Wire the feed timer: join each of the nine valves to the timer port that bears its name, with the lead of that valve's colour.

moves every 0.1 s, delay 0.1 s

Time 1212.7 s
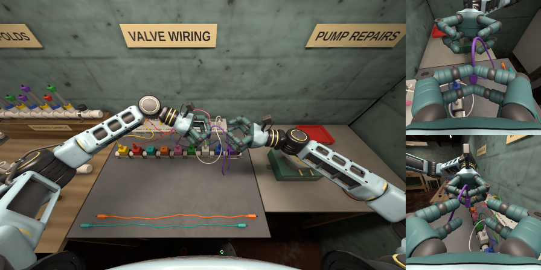C549 R518586325402499521521500598034t519475611i519525611m481526611r481475611e615583251 L506590324589543484483500402000t519507607i519493607m481496607r481505607e401576281 E500549

R469519499502500508500t500504499i500498499m500498499r500502499e466547499
R466521499502500509500t500504499i500497499m500497499r500503499e462547498
R466520498502500508500t500506497i500491496m500491496r500509496e463539499
R470516498t500500501i500500501m500499501r500500501 L499499498
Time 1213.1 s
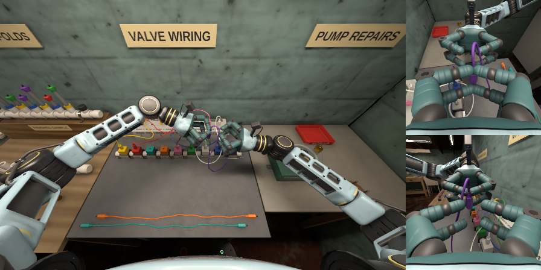C549 R508591325403490521521500598022t518481609i519519608m481520609r481481608e604598250 L506590324589544484483500402000t519507607i519493607m481496607r481505607e402576281 E500549

R476511498t500499501m500501501
R483507499500501501500
R489503499t500498501
R494501499t500498501
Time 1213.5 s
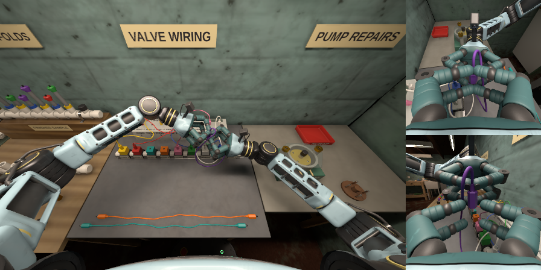C549 R501595325403486521521500598021t519481609i519518609m481518609r481482609e599602251 L506590324589543484483500402000t519507607i519493607m481496607r481505607e402576280 E500549

R497500499500500500500
hold
hold
hold
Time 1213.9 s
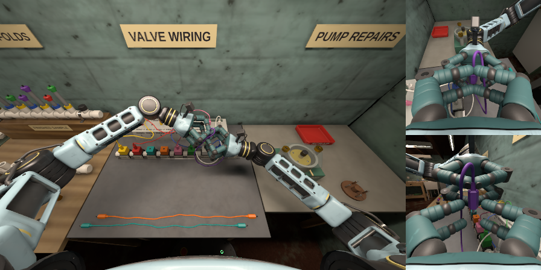C549 R500596325403486521521500598023t519480609i519519609m481519609r481481609e598602251 L506590324589543484483500402000t519507607i519493607m481496607r481505607e401576280 E500549

Rt500505500i500495500m500495500r500505500
hold
Rt500505500i500495500m500495500r500505500
Rt500506499i500495500m500495500r500505500 L500500499
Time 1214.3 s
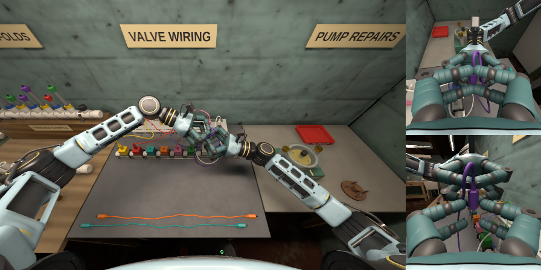C549 R500596325403486521521500598015t519484610i519515609m481515609r481485609e598602251 L506590324589543484483500402000t519507607i519493607m481495607r481505607e401576280 E500549

Rt500506499i500499500m500495500r500505500
Ri500501500m500495500r500505500
Rt500500499m500495500r500505500
Rm500495500r500505500 Lt500488490i500517484m500517483r500482483
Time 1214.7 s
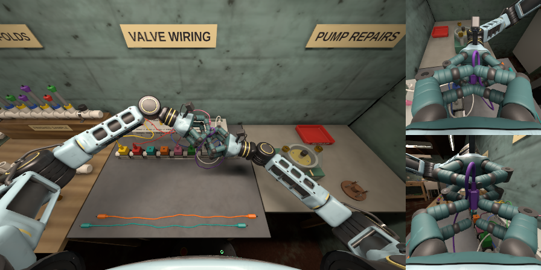C549 R500596325403486521521500598011t519488610i519515610m481510609r481490609e598602251 L506590324589543484483500402000t519507607i519493607m481495607r481505607e402576280 E500549

Rm500495500r500505500 Lt500488489i500518482m500519481r500481481
Rm500495500r500505500 Lt500489491i500517484m500517484r500483484
Rm500495500r500505500
Rm500494499r500506499
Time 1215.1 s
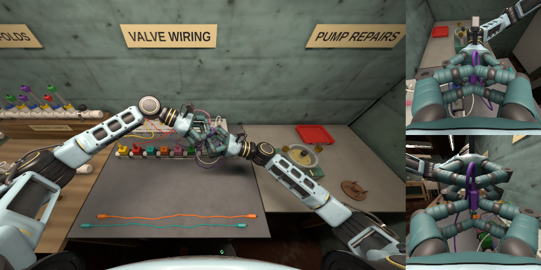C549 R500596325403486521521500598013t519486609i519515609m481506610r481494610e598602251 L506590324589543484483500402000t519507607i519493607m481496607r481505607e402576280 E500549

Rt500501499i500497498m500497497r500503497
Rt500509494i500486490m500486486r500514486
Rt500515487i500478479m500478474r500522474
Rt500513490i500481483m500480478r500520478
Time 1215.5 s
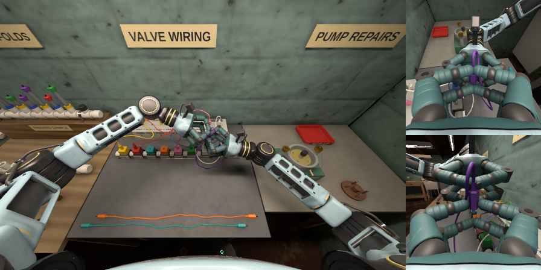C549 R500596325403486521521500598006t519489607i519511607m481505610r481495610e598602251 L506590324589543484483500402000t519507607i519493607m481496607r481505607e401576280 E500549

Rt500509494i500486489m500482483r500518483
Rm500482482r500518482
Rt500509493i500485488
Rt500510493i500484487m500481481r500519481
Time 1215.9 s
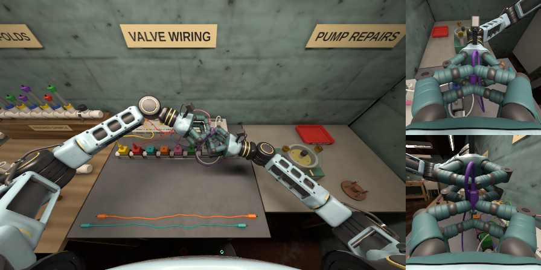C549 R500596325403486521521500598004t519490606i519510606m481505609r481496609e598602251 L506590324589543484483500402000t519507607i519493607m481495607r481505607e401576280 E500549

hold
R500500499500500498500t500511492i500484486m500480480r500520480
R501500499500500497500 Lt500488490i500517483m500518483r500482483
R501500499499500495500t500511491i500483484m500479478r500521478 Lt500489491i500517484m500517484r500483484
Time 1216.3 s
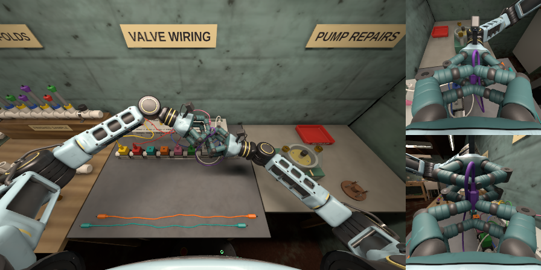C549 R500596325403487521521500598003t519491606i519510606m481505609r481496609e599602251 L506590324589543484483500402000t519507607i519493607m481495607r481505607e401576280 E500549

R502500498499500494500
R502499498499500494500t500512490i500482483m500479477r500521477
R502499498499500495500
R501499499499500496500i500481482m500478475r500522475 Lt500491493i500513489m500514488r500486488
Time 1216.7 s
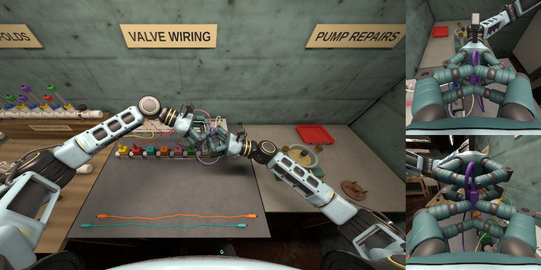C549 R501596325402493521521500598003t519491606i519510606m481505609r481496609e602599253 L506590324589543484483500402000t519507607i519493607m481496607r481505608e402576280 E500549

R501499499 Lt500493495i500511491m500512491r500488491
Rt500513489i500480481m500477474r500523474
Lr500488490
hold
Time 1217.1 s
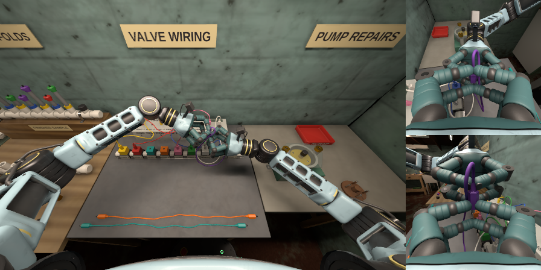C549 R501596325402496521521500598003t519491606i519510607m481505609r481496609e603598253 L506590324589543484483500402000t519507608i519493608m481495608r481505608e401576280 E500549

Rt500514487i500480479m500477472r500523472
hold
Ri500479478m500476471r500524471
hold
Lm500512490
Lt500495496i500508493m500509492r500491492
Lt500503499i500499497m500498497r500501497
Lt500510501i500490501m500488500r500511500
Lt500512502i500488502m500486501r500513501
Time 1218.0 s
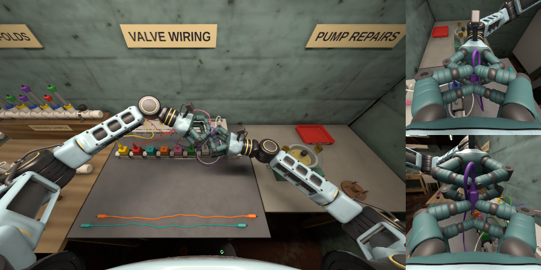C549 R501596325402496521521500598003t519491606i519510606m481504609r481496609e603598253 L506590324589543484483500402003t519510607i519491607m481492607r481508607e401576280 E500549

Lt500510502i500488503
Lt500505501i500494501r500507501
Lt500501500
hold
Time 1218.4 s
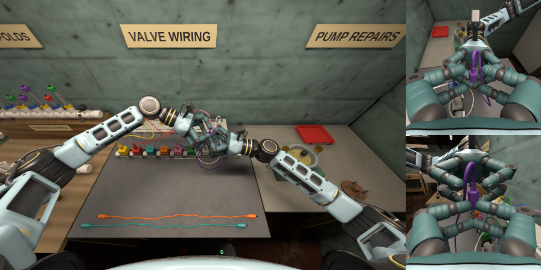C549 R501596325402496521521500598003t519491606i519510606m481504609r481496609e603598253 L506590324589543484483500402023t519520609i519480609m481481609r481518609e402576280 E500549

hold
hold
hold
hold
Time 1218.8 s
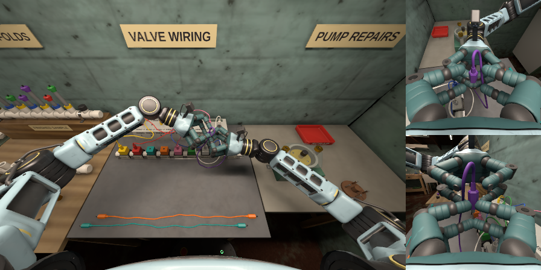C549 R501596325402496521521500598003t519491606i519510606m481504609r481496609e603598253 L506590324589543484483500402023t519519609i519480609m481481609r481519609e402576280 E500549

hold
hold
hold
hold
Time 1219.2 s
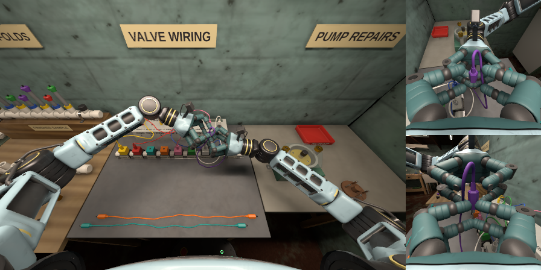C549 R501596325402496521521500598003t519491606i519510606m481504609r481496609e603598253 L506590324589543484483500402023t519519609i519480609m481481609r481519609e402576280 E500549

hold
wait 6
L501499499
hold
hold
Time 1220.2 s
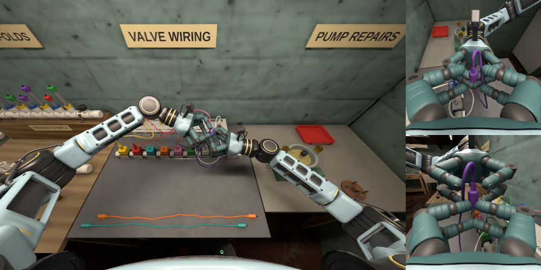C549 R501596325402496521521500598003t519491606i519510606m481504609r481496609e603598253 L506590324589543484483500402023t519519609i519480609m481481609r481519609e402576281 E500549

hold
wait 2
L500500499500500501500
L499500499500499504500
L498499499500497507500
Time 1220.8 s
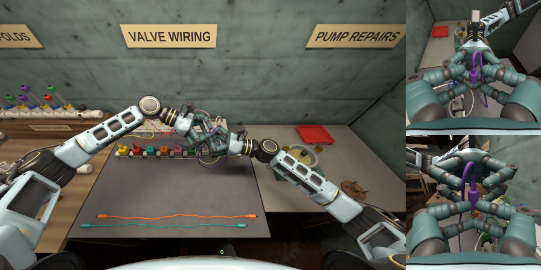C549 R501596325402496521521500598003t519491606i519510606m481504609r481496609e603598253 L506590324588545484483499401023t519519609i519480609m481481609r481519609e402576281 E500549

L498499498500494512500
L497498497500491517500
L497498497500489521500
L497498498500488522500
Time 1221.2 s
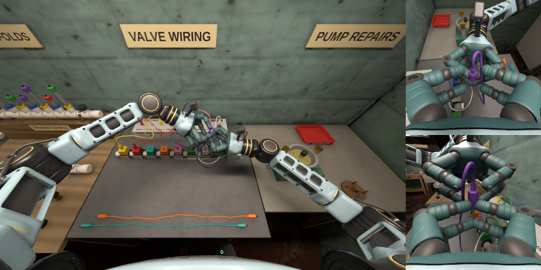C549 R501596325402496521521500598003t519491606i519510606m481504609r481496609e603598253 L505590324581558491491497400023t519519609i519480609m481481609r481519609e401570282 E500549

L496498498500488523500
R500500499 L496498498500488523500
L496498498500487523500
L497499498500487523500
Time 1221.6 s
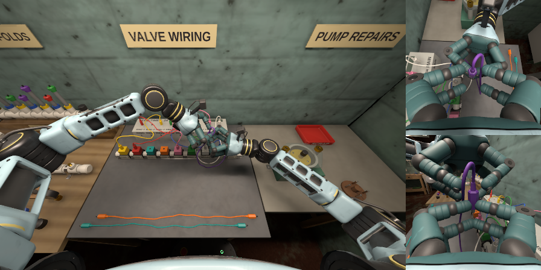C549 R501596325402496521521500598003t519491606i519510606m481504609r481496609e603598253 L504591323564577501506496400023t519519609i519480609m481481609r481519609e403561286 E500549

L497499498500487523500
L497499498500488523500e523473515
L497501498500488523500
L497502498500488523500
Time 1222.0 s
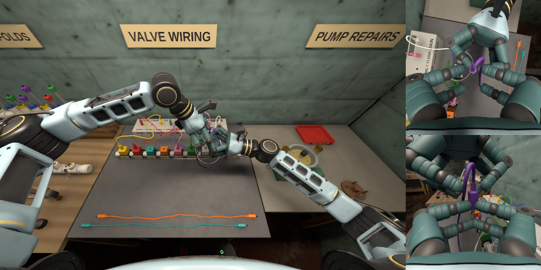C549 R501596325402496521521500598003t519491606i519510606m481504609r481496609e602598253 L502591323542590508520499402022t519519609i519480609m481481609r481519609e409553291 E500549

L497503498500489520500
L498502498500491517500
L498501498500494511500
hold
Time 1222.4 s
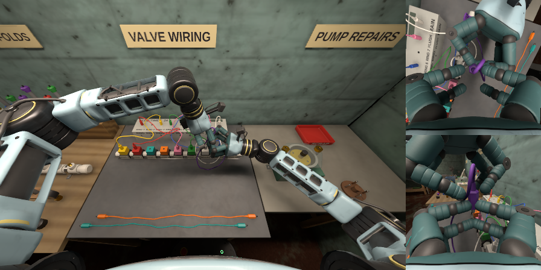C549 R501596325402496521521500598003t519491606i519510606m481504609r481496609e602598253 L501592323523597511530504405022t519519609i519480609m481481609r481519609e416548294 E500549

hold
L499500499
L499500499500500501500
hold
L500500499t500500501
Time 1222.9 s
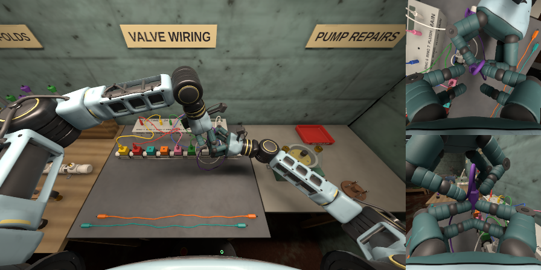C549 R501596325402496521521500598003t519491606i519510606m481504609r481496609e602598253 L501592323520597511531504405022t519519609i519480609m481481609r481519609e417547294 E500549

hold
Lt500495500i500505500m500505500r500495500
Lt500495500
Lt500495500i500505500r500495500
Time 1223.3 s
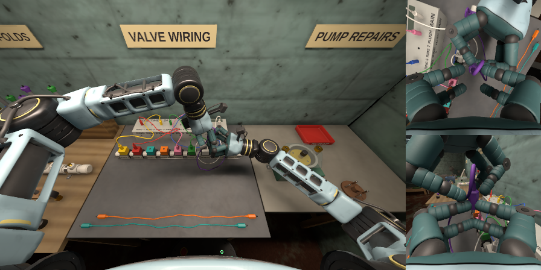C549 R501596325402496521521500598003t519491606i519510606m481504609r481496609e602598253 L501592323520597511531504405018t519517609i519482609m481482609r481517609e417547294 E500549

Lt500495500i500505500m500505500r500495500
Lt500495500i500505500m500505500r500495500
Lt500499499i500499500m500505500r500495500
Lt500500499i500499499m500505500r500495500
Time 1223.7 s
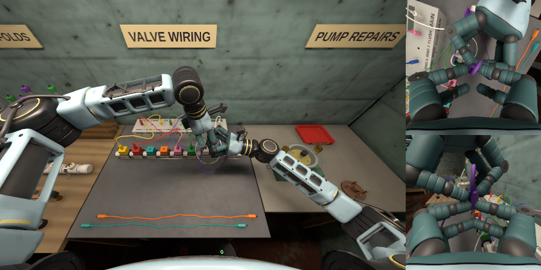C549 R501596325402496521521500598003t519491606i519510607m481504609r481496609e602598253 L501592323520597511531504405012t519514610i519486610m481488609r481512609e417547294 E500549

Li500499499m500505500r500495500
Lm500505500r500495500
Lm500505500r500495500
Lm500505500r500495500
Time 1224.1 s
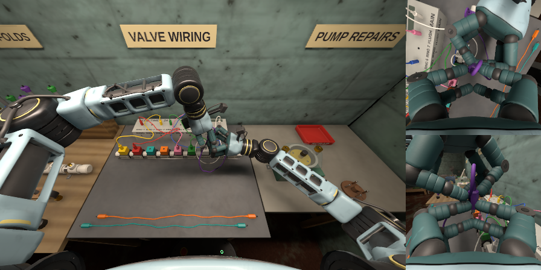C549 R501596325402496521521500598003t519491606i519510607m481504609r481496609e602598253 L501592323520597511531504405014t519515610i519485609m481493609r481506610e417547294 E500549

Lm500505500r500495500
Lm500506499r500494499
Lt500496497i500505497m500506494r500494494
Lt500498499i500501500m500504497r500496497
Lt500499499i500501499m500505496r500495496
Lt500492494i500511492m500515487r500485487
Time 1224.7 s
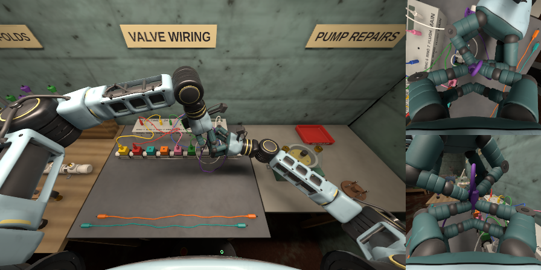C549 R501596325402496521521500598003t519491606i519510607m481504609r481496609e602598253 L501592323520597511531504405012t519514609i519486609m481494611r481506611e417547294 E500549

Lt500485487i500521481m500523475r500477475
Lt500482483i500524475m500526467r500474467
Lt500484485i500522477
Lm500525468
